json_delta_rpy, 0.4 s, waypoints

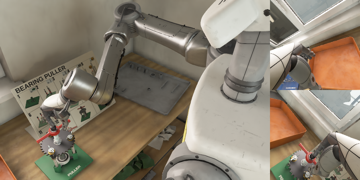R 568 12 239, 2 1 -100, 100 6 2, 18, tips 15 26 135, 16 74 135, 7 47 80, -11 44 71. L 595 375 342, 0 0 -100, -99 -11 0, 104, tips 9 10 133, 25 -112 135, 6 -113 135, -11 -113 131. Base. Camera 88 409 854, 33 -70 -63, -91 -42 0

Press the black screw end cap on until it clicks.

{"right": {"position": {"x": -0.8, "y": -1.1, "z": -6.3}, "rotation": {"roll": -0.2, "pitch": 1.1, "yaw": 0.0}, "grip": 0.18, "thumb": {"thumb_x": -0.1, "thumb_y": -0.5, "thumb_z": 0.0}, "index": {"index_x": -0.1, "index_y": 2.1, "index_z": 0.9}, "middle": {"middle_x": -0.1, "middle_y": 0.0, "middle_z": 0.1}, "ring": {"ring_x": 0.0, "ring_y": 0.0, "ring_z": 0.1}}, "left": {"position": {"x": 1.0, "y": 0.3, "z": -0.3}}}
